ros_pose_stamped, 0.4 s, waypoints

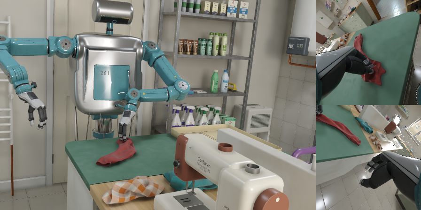R 407 -414 1002, 0 0 -100, 84 53 0, 35, tips 15 22 124, 21 72 126, 4 72 126. L 329 4 887, 0 0 -100, -84 54 0, 0, tips 13 -42 126, 21 -54 126, 3 -54 126. Base. Camera 1829 -558 1417, -88 43 -21, 43 90 7
right_pose: {position: {x: 0.4067, y: -0.4136, z: 1.0018}, orientation: {x: 0.482, y: 0.876, z: -0.002, w: 0.000}}
right_gripper: {position: 0.0355}
right_thumb: {thumb_x: 0.0150, thumb_y: 0.0215, thumb_z: 0.1244}
right_index: {index_x: 0.0214, index_y: 0.0717, index_z: 0.1255}
right_middle: {middle_x: 0.0039, middle_y: 0.0723, middle_z: 0.1255}
left_pose: {position: {x: 0.3291, y: 0.0042, z: 0.8868}, orientation: {x: 0.481, y: -0.877, z: 0.000, w: 0.002}}
left_gripper: {position: 0.0000}
left_thumb: {thumb_x: 0.0132, thumb_y: -0.0416, thumb_z: 0.1255}
left_index: {index_x: 0.0211, index_y: -0.0541, index_z: 0.1259}
left_middle: {middle_x: 0.0033, middle_y: -0.0544, middle_z: 0.1262}
base: {forward: 0.0000, left: 0.0000, turn_left: 0.000}

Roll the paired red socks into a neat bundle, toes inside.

right_pose: {position: {x: 0.4068, y: -0.4139, z: 1.0018}, orientation: {x: 0.482, y: 0.876, z: -0.002, w: 0.000}}
right_gripper: {position: 0.0354}
right_thumb: {thumb_x: 0.0149, thumb_y: 0.0211, thumb_z: 0.1246}
right_index: {index_x: 0.0213, index_y: 0.0723, index_z: 0.1255}
right_middle: {middle_x: 0.0038, middle_y: 0.0722, middle_z: 0.1250}
left_pose: {position: {x: 0.3294, y: 0.0045, z: 0.8870}, orientation: {x: 0.482, y: -0.876, z: 0.000, w: 0.002}}
left_gripper: {position: 0.0421}
left_thumb: {thumb_x: 0.0150, thumb_y: -0.0187, thumb_z: 0.1244}
left_index: {index_x: 0.0209, index_y: -0.0742, index_z: 0.1258}
left_middle: {middle_x: 0.0044, middle_y: -0.0737, middle_z: 0.1256}
base: {forward: 0.0000, left: 0.0002, turn_left: 0.000}
